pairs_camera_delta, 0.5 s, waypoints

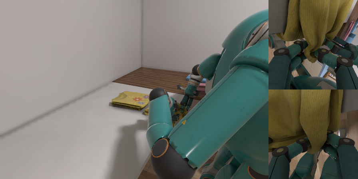R 264 117 884, -37 93 6, 55 16 82, 0, tips 0 -7 142, 12 10 145, -12 9 145. L 205 115 800, 48 37 80, 17 -93 33, 0, tips 0 4 142, 12 -9 147, -12 -9 146. Base. Camera 1229, -1 -93 -37

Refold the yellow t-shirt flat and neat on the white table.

R: position x=+2 y=-14 z=+2 rotation rx=-8.1 ry=-1.8 rz=-2.7 thumb thumb_x=+0 thumb_y=+14 thumb_z=-7 index index_x=+0 index_y=-14 index_z=-6 middle middle_x=+0 middle_y=-14 middle_z=-6 | L: position x=-1 y=-3 z=-1 rotation rx=+0.1 ry=+0.5 rz=-2.6 thumb thumb_x=+0 thumb_y=-15 thumb_z=-8 index index_x=+0 index_y=+17 index_z=-9 middle middle_x=+0 middle_y=+15 middle_z=-8 | base forward=+0 left=+0 turn_left=+0.0
